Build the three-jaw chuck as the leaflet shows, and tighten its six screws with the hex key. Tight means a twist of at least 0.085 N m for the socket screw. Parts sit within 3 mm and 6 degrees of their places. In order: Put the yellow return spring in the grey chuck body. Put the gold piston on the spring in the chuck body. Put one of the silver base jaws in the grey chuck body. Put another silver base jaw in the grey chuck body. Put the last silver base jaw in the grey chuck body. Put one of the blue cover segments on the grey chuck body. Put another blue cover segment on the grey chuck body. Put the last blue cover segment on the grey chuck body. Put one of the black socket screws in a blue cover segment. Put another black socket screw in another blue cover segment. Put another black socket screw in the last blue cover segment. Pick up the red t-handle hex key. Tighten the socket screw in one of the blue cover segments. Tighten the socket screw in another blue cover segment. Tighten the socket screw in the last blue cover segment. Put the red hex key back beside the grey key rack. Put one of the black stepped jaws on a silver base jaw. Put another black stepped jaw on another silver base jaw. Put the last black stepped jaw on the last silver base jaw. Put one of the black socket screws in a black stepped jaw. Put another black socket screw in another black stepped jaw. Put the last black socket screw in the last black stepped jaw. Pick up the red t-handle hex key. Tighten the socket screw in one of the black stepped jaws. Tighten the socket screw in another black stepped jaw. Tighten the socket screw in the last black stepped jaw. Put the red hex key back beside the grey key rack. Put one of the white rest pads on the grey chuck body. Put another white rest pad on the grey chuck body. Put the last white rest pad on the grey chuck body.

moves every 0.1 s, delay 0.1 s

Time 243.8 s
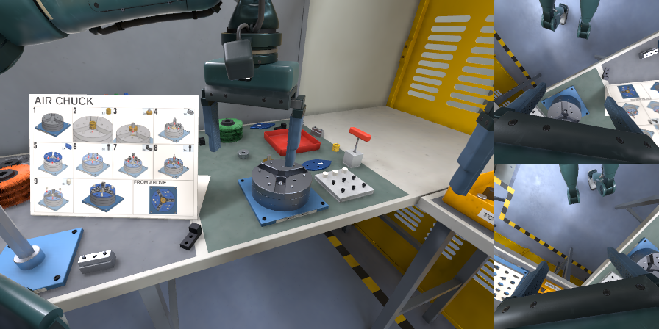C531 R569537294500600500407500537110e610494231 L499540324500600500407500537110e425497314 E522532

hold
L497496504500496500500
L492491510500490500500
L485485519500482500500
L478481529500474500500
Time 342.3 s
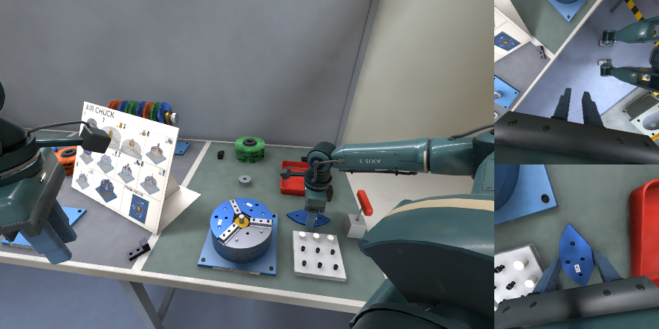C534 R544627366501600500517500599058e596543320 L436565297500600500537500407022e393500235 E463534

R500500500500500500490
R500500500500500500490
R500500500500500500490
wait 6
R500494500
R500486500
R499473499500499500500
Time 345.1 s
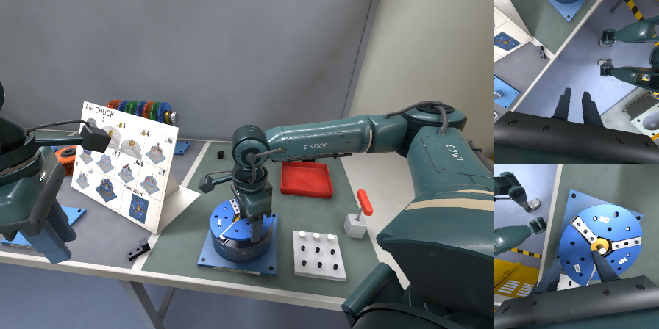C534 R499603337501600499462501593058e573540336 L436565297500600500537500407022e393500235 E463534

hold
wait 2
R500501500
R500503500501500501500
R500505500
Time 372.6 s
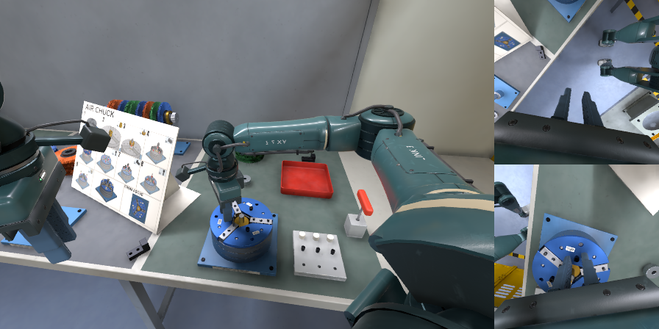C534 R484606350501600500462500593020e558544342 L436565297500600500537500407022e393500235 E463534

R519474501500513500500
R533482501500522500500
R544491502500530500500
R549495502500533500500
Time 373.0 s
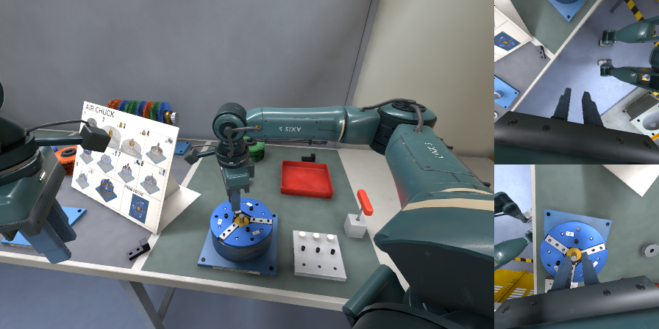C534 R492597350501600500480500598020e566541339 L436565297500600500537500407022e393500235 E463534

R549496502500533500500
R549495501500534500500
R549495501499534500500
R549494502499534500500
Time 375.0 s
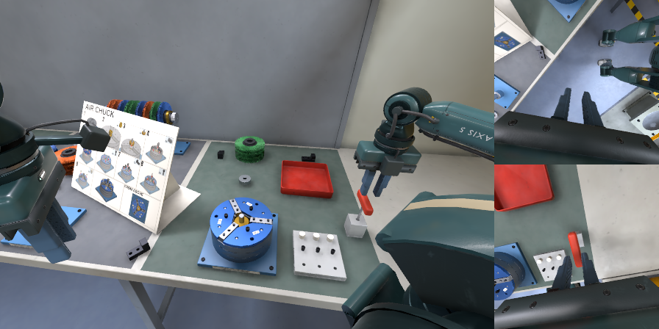C534 R572591353500600500599500487020e613539290 L436565297500600500537500407022e393500235 E463534

R501519503499501499500e499502504
R501521502e499502504
R500522501500500499500e500501503
R500523500e501499501
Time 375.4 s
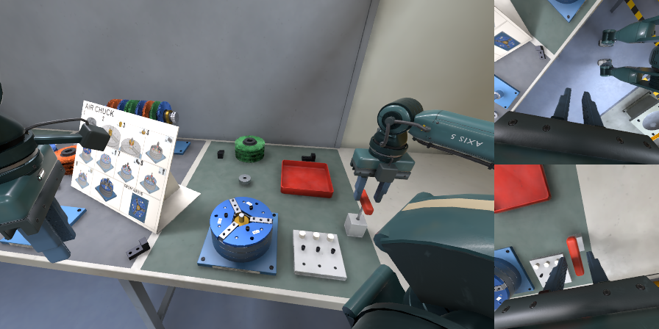C534 R573597354502600499599498486038e613539291 L436565297500600500537500407022e393500235 E463534

R500525500e500499502
R500525500e500500503
R499522500
R499518501
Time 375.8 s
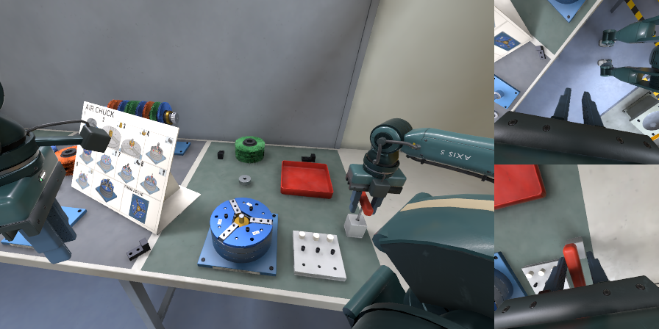C534 R573609354502600499599498486038e612540293 L436565297500600500537500407022e393500235 E463534

R500511501
hold
hold
hold
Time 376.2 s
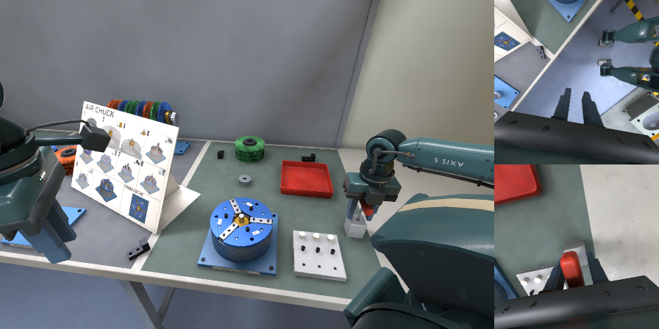C534 R573613354502600500599498486038e612540294 L436565297500600500537500407022e393500235 E463534

R500500500500500500463
hold
hold
hold
hold
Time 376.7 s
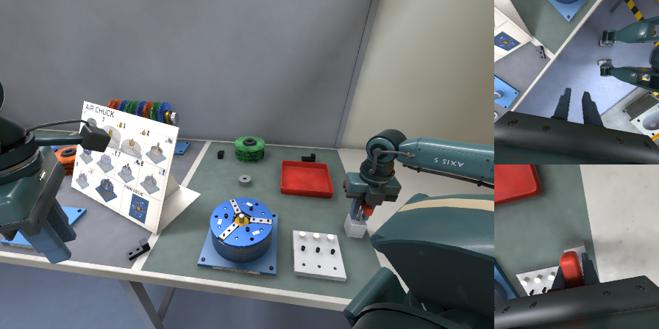C534 R573613354502600500599498486018e612540294 L436565297500600500537500407022e393500235 E463534

hold
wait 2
R500491499
R500481499
R500474500
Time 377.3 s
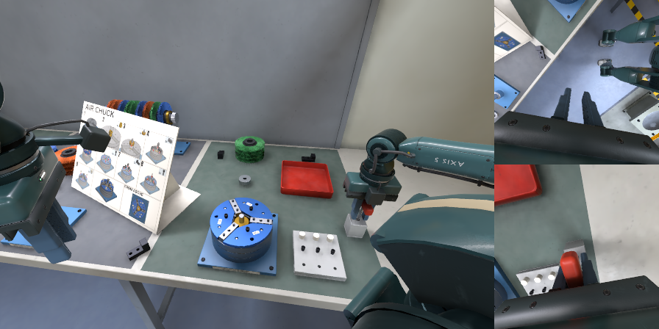C534 R573612354502600499599498486018e612539293 L436565297500600500537500407022e393500235 E463534

R500472500
R500472499
R500472499500499500500e502503498
R496472500500493500500e500504501
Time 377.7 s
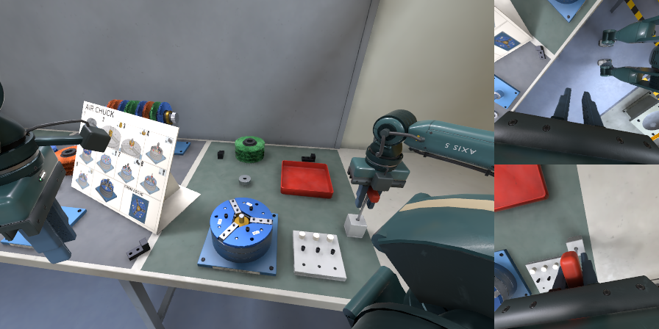C534 R573599353502600500599498486018e613539291 L436565297500600500537500407022e393500235 E463534

R492475500500485500500e498503506
R485484500500476500500
R480493500499468500500
R477498501499463499500
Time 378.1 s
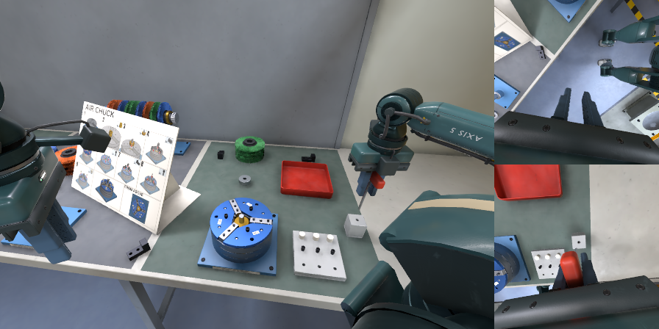C534 R569591354502600500600498506018e612540293 L436565297500600500537500407022e393500235 E463534

R476499501500461500500
R476499501500461500500
R477499500500460500500
R477499500499460500500
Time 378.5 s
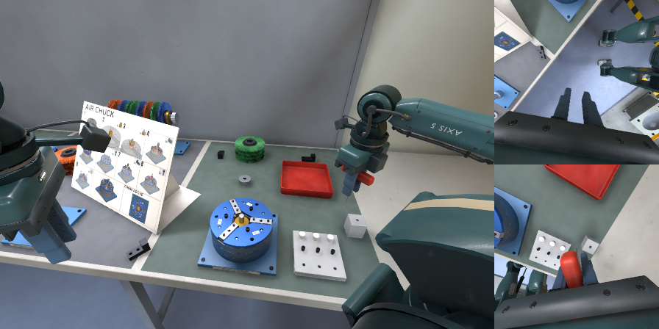C534 R559590354502600500582498558018e610539299 L436565297500600500537500407022e393500235 E463534

R476499501499461501500
R476498501500461501500
R476498501500460500500
R477498500500461500500
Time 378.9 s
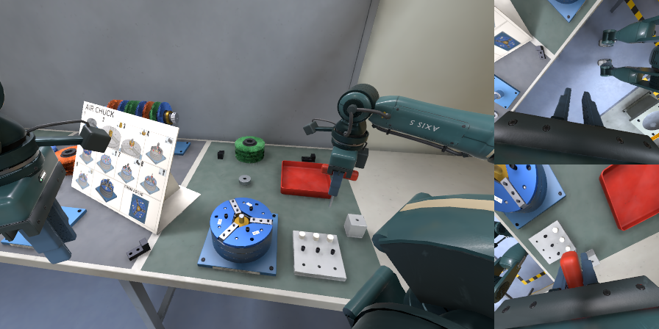C534 R549590354501600500536500593018e606539306 L436565297500600500537500407022e393500235 E463534

R476498500500461500500
R476497500500460500500
R477497501500460500500
R477497501499461500500
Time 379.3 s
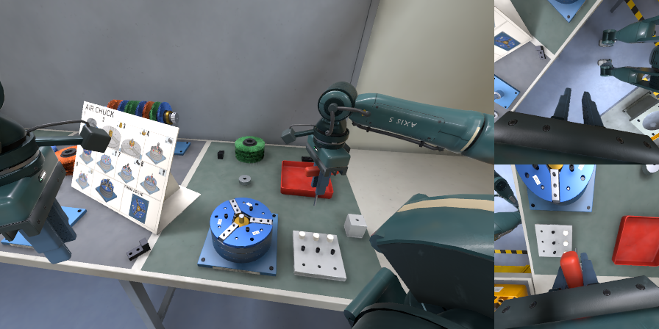C534 R538589354502600500472500596018e600539315 L436565297500600500537500407022e393500235 E463534

R477497501499461500500
R477497501500461500500
R476497501500461500500e485498516 Le500500500
R476498500500461500500
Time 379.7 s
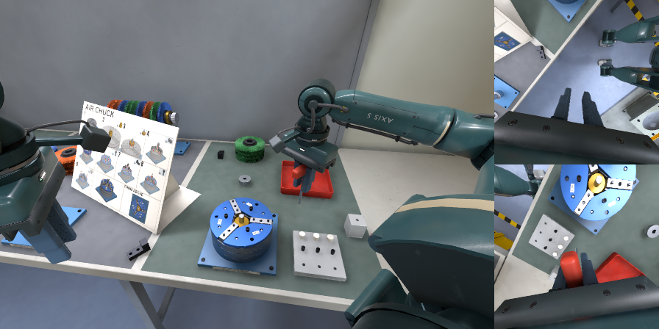C534 R529588355501600500430501571018e595540320 L436565297500600500537500407022e393500235 E463534

R477497500500461500500
R477499500500460500500
R476498501500460500500
R476498501500460500500
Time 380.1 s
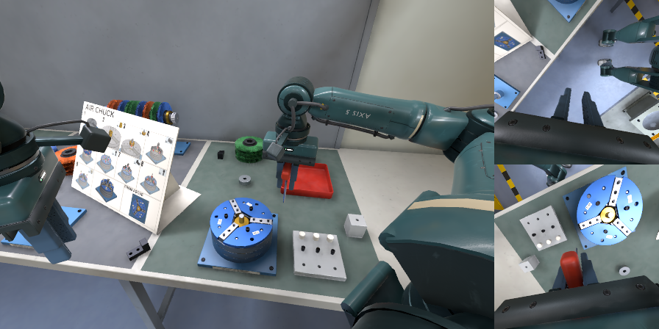C534 R519587355501600500402501521018e588539327 L436565297500600500537500407022e393500235 E463534

R477499501500461500500
R477499501500460500500e481497512
R476499500500461500500e480496511
R478499500501464500500
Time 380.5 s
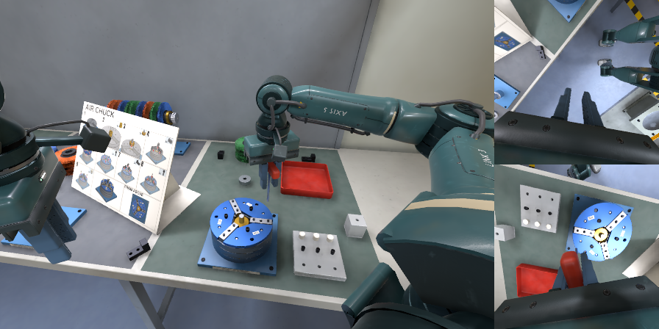C534 R509587355501600500407501464018e580539333 L436565297500600500537500407022e393500235 E463534

R481500500501468500500
R485502501500475500500
R490504501500483500500
R495503500500492500500
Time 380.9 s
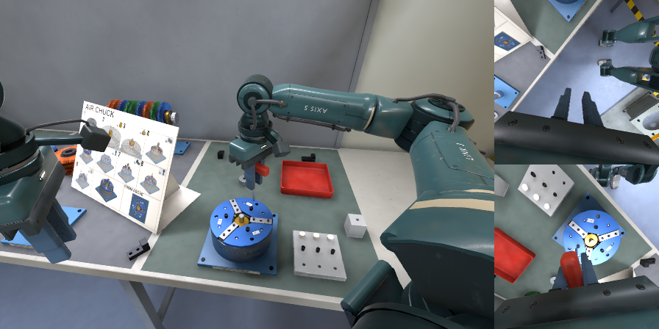C534 R501586356501600501433501426018e573538336 L436565297500600500537500407022e393500235 E463534

hold
hold
R501503500499500501500
R501506501
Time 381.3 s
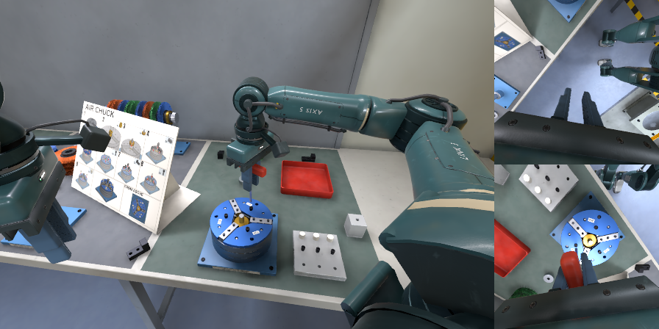C534 R500587356501600500438501421018e572539337 L436565297500600500537500407022e393500235 E463534

R501507501
R500507501
R500507501500500501500
R500507500
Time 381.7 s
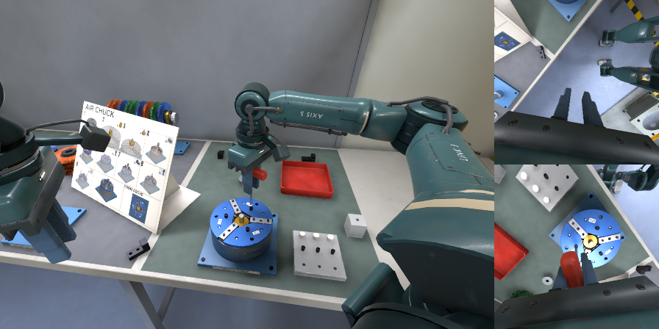C534 R500591356500600500439500421018e573540337 L436565297500600500537500407022e393500235 E463534

R501507500
R500506500
R500504500
hold
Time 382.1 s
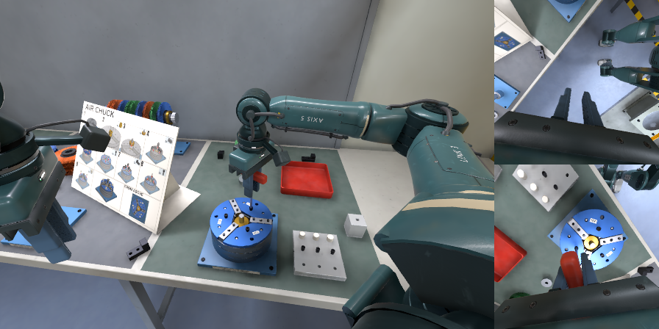C534 R500593356500600500439500421018e573540336 L436565297500600500537500407022e393500235 E463534

hold
hold
R499500500500523500500
R499500500500546500500
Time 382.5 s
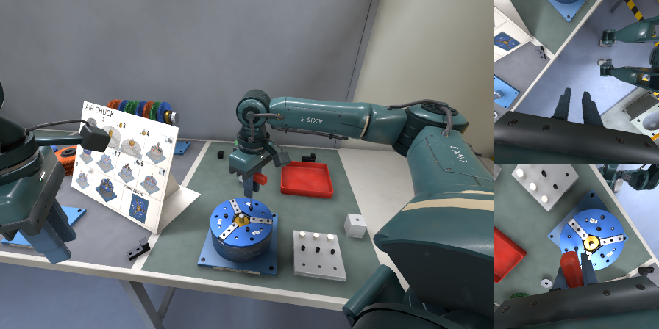C534 R500593356500600500436500423018e573541336 L436565297500600500537500407022e393500235 E463534

R499500500500556500500e500498501
R500500500500555500500
R500500500500555500500
R500500500500556500500
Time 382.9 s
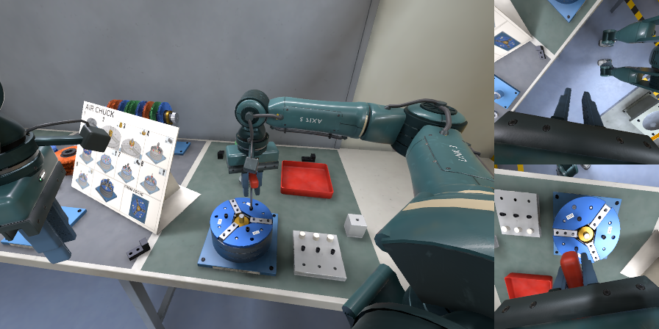C534 R500593356500600500400500502018e573540337 L436565297500600500537500407022e393500235 E463534

R500500500500556500500
R500500500500556500500e500498501
R501500500500556499500
R501500500500556499500
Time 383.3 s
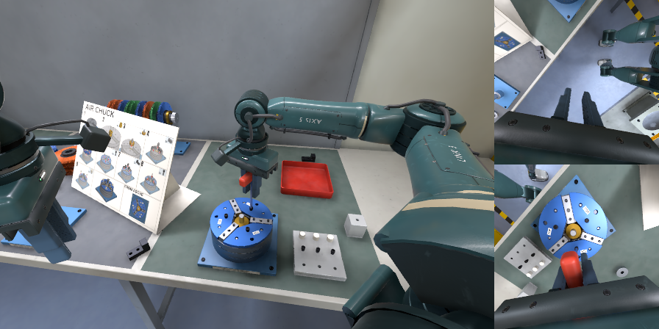C534 R500593356501600500426500567018e572540337 L436565297500600500537500407022e393500235 E463534

R501500500500555499500
R501500500500555500500
R501501500500556500500
R501501500499556499500e499498501
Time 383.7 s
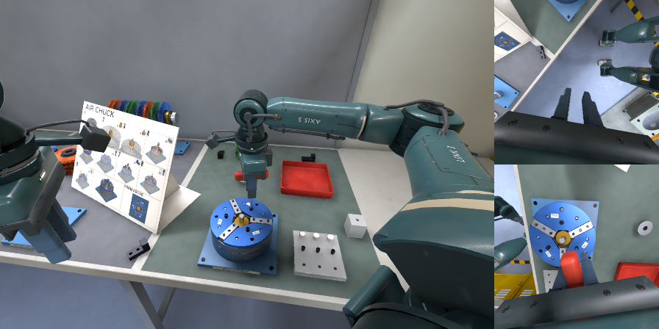C534 R500594356501600500507500600018e572541337 L436565297500600500537500407022e393500235 E463534

R501501500499557499500
R501501500499556499500
R502501499499557499500
R502501499499557499500
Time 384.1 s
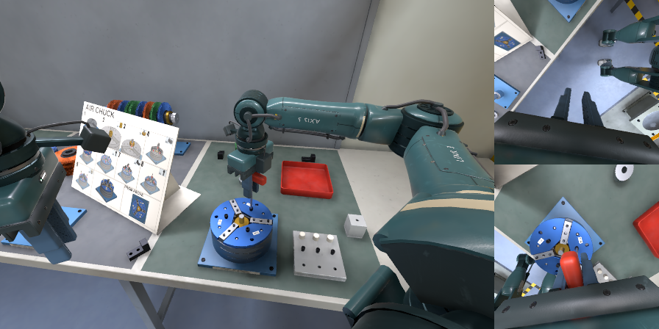C534 R500594356501600499571500571018e572541337 L436565297500600500537500407022e393500235 E463534

R501501499499556499500e499498501
R501501499499556499500
R501501499499557499500
R501501499499556499500
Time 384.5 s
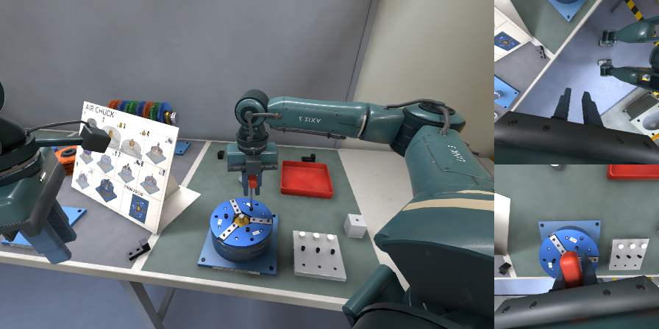C534 R500594356501600498599499486018e572541337 L436565297500600500537500407022e393500235 E463534

R501501498499556499500
R501501498499556499500
R500501499499556499500e501498500
R500500499499552499500
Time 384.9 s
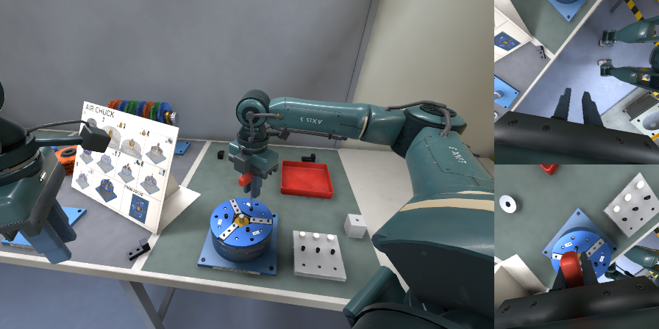C534 R500594356500600499558499419018e573541336 L436565297500600500537500407022e393500235 E463534

R500499499499533499500
R500497499499512500500
R501496499
R500494499500496500500
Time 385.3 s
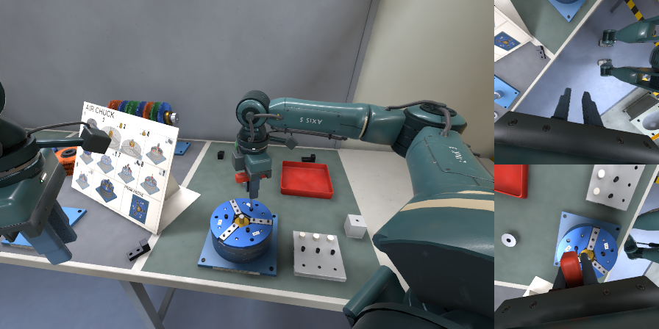C534 R500594356500600498531498405018e573541336 L436566297500600500537500407022e393500235 E463534

R500495499500475500500
R499498500500453500500
R500500501500442500500
R500500501500440500500e499498501
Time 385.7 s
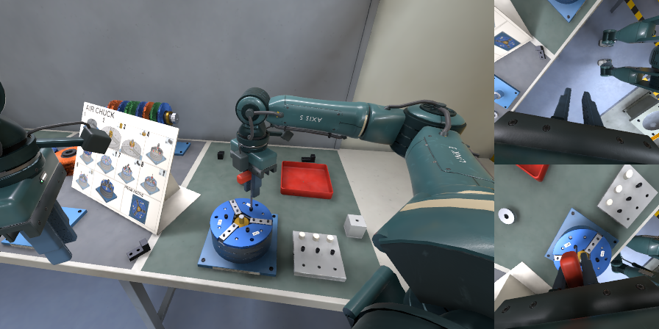C534 R500593356501600498577498436018e572541337 L436566297500600500537500407022e393500235 E463534

R500500501500440501500
R500500500500439501500
R500500500500439501500
R499499500500439500500
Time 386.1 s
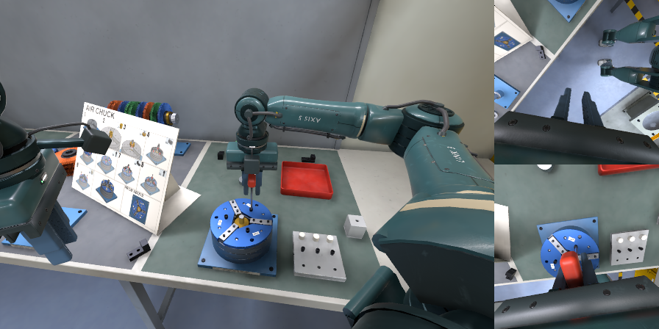C534 R501593356502600498600499507018e572541337 L436566297500600500537500407022e393500235 E463534

R499499500500439500500e499498501
R499500500500439501500
R500500500500439501500
R500500500500439501500
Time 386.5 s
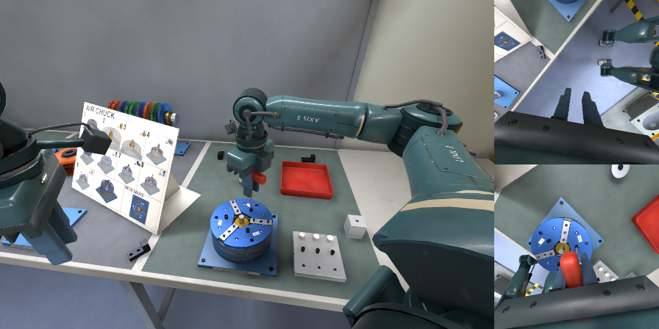C534 R500593356502600499558500582018e571541337 L436566297500600500537500407022e393500235 E463534

R500500500500439501500
R500500500500440500500e501498500
R500500499500440500500
R499499499500440500500
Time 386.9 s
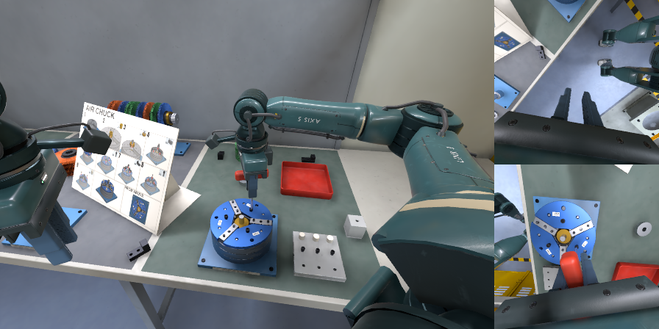C534 R500593356502600500464501593018e572541337 L436566297500600500537500407022e393500235 E463534

R500500500500439501500
R500500500500440501500
R501500500500439500500e502498500
R501500499500439500500
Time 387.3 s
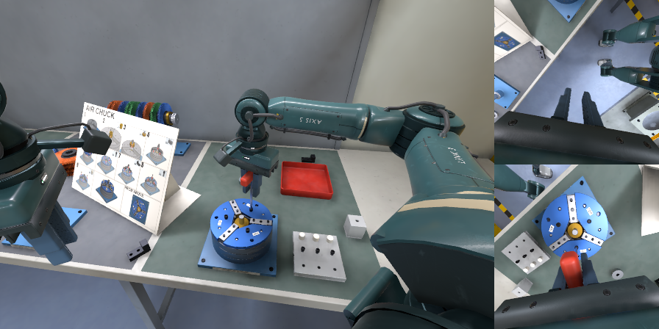C534 R500593356500600500409500542018e572542337 L436566297500600500537500407022e393500235 E463534

R500499500500438500500
R500500500500440500500
R500500500500439500500
R501500500500443500500
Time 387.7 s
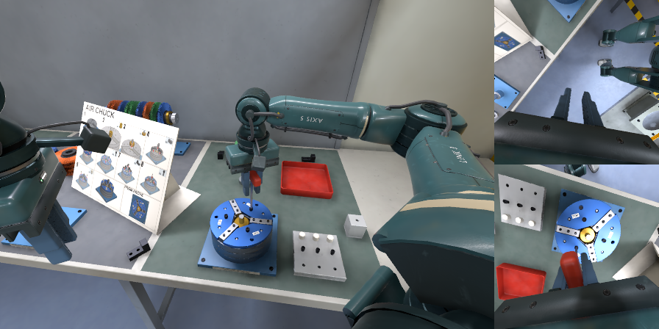C534 R500593356500600500415500447018e573541336 L436565297500600500537500407022e393500235 E463534

R500501500500464500500
R500503500500486500500e501498500
R500504500500497500500
R500504500
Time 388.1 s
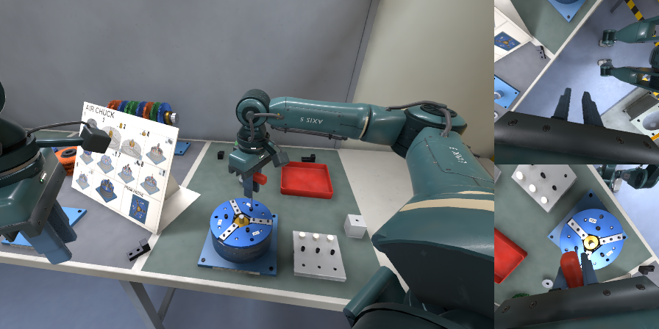C534 R500593356500600499437499422018e573541336 L436566297500600500537500407022e393500235 E463534

hold
hold
hold
R500501499499523500500
R500501499499545500500
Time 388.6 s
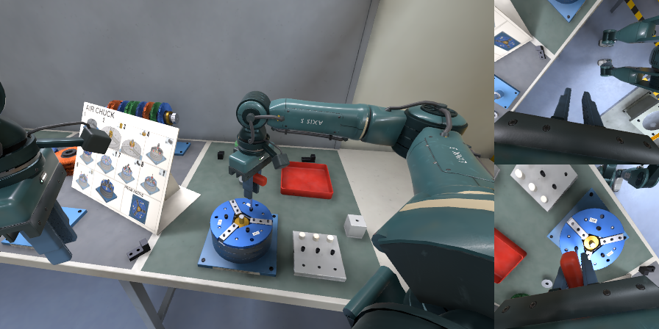C534 R500594356500600500435500424018e573541336 L436566297500600500537500407022e393500235 E463534

R500501499500555499500
R500501499499555499500
R500501500499556500500e499498501
R500501500499556500500
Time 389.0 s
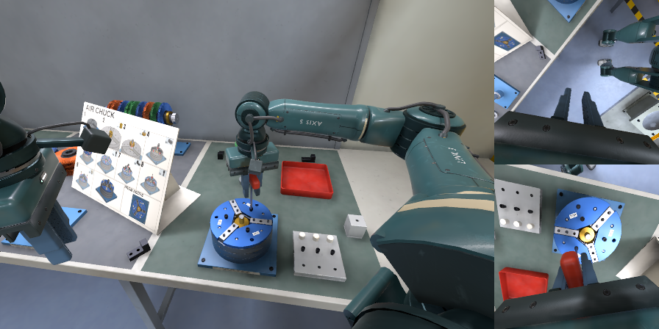C534 R500594356500600501402501483018e573542337 L436566297500600500537500407022e393500235 E463534

R500501500500556500500
R500501500500556500500
R500501500500556500500
R500501500499556500500
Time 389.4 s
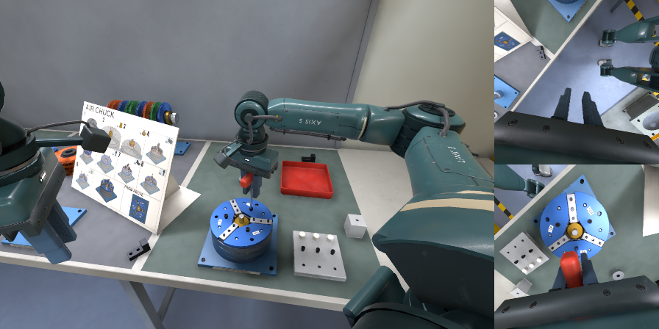C534 R500594356501600501420500559018e572541337 L436565297500600500537500407022e393500235 E463534

R501501500499556499500e499498501
R501501500499556499500
R501501500500556499500
R501501500500556499500
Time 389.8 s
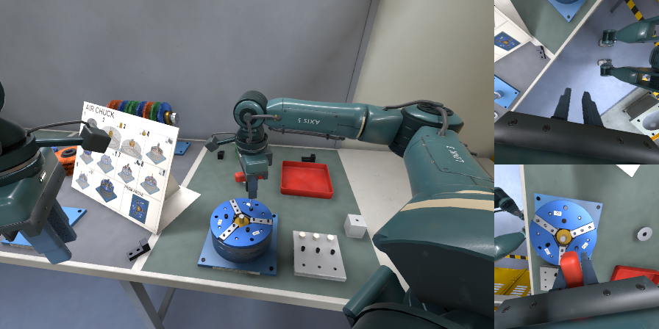C534 R500594356502600500488501599018e572541337 L436565297500600500537500407022e393500235 E463534

R501501500500556499500
R501501500500556499500e501498500
R501501500500556499500
R501501500499556500500
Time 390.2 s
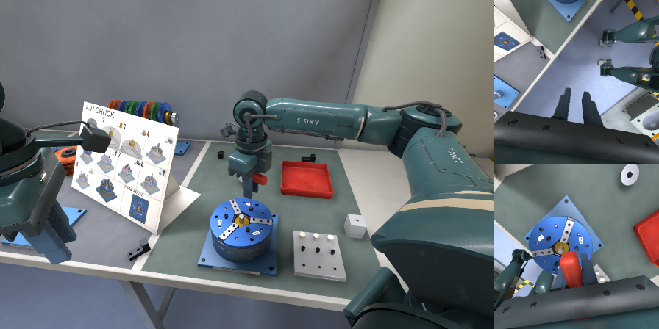C534 R500594356502600499564499577018e572541337 L436566297500600500537500407022e393500235 E463534

R502501499499556500500
R501501499500556499500
R501501499499556499500
R501501499499557499500e500497501
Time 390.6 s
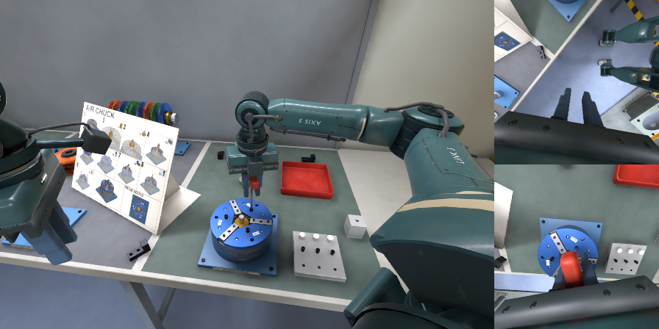C534 R500595356501600499600499497018e572542337 L436566297500600500537500407022e393500235 E463534

R501501499499557499500
R501501499499556499500
R501501499499556499500
R501501499499552499500
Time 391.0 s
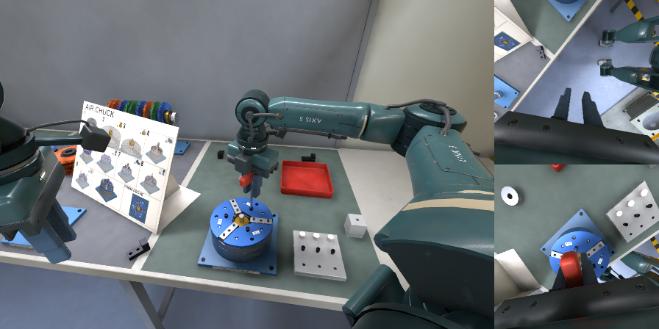C534 R500594356500600498573499432018e573541337 L436565297500600500537500407022e393500235 E463534

R501499499499534499500
R501498499
R500496499500502500500
R500495499500496500500
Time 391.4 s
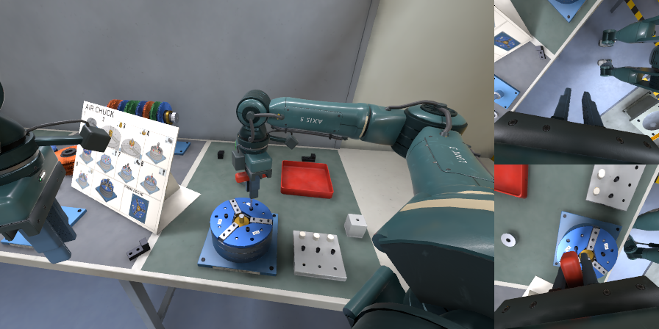C534 R501594356500600498532498405018e573541336 L436565297500600500537500407022e393500235 E463534

R500495500500475500500
R500498501500453500500
R500500501500442500500e498497502
R500500500500440500500
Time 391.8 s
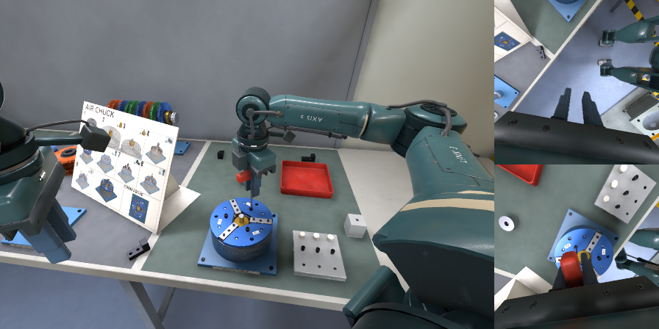C534 R501592356500600498562498421018e573541337 L436565297500600500537500407022e393500235 E463534

R500499500500440501500
R500500500500439501500
R500500501500439500500
R499500500500439500500
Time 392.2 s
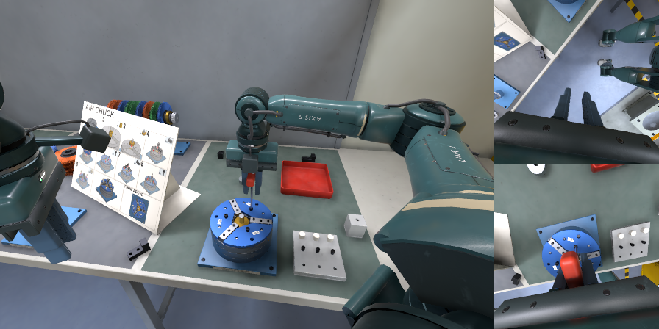C534 R501593356501600498600499508018e572541337 L436565297500600500537500407022e393500235 E463534

R499499500500440501500e499498501
R499499500500439501500
R500500500500440501500
R500501500500439500500
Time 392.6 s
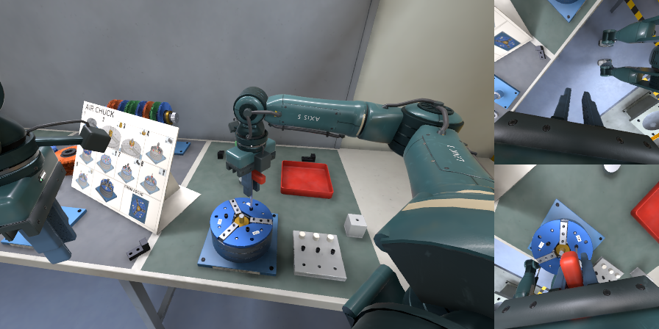C534 R500592356502600499566500575018e572540337 L436565297500600500537500407022e393500235 E463534

R500500500500439500500
R499499500500438501500e501498500
R500500499500440501500
R500500499500440501500
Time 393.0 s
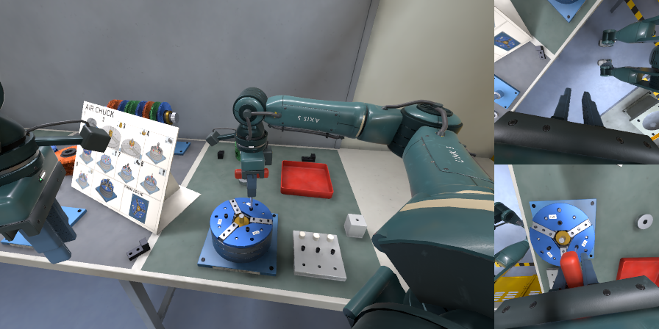C534 R500592356502600500473501596018e572541337 L436565297500600500537500407022e393500235 E463534

R500500500500440500500
R500500500500439500500e501498500
R500500500500439500500
R501499500500439500500
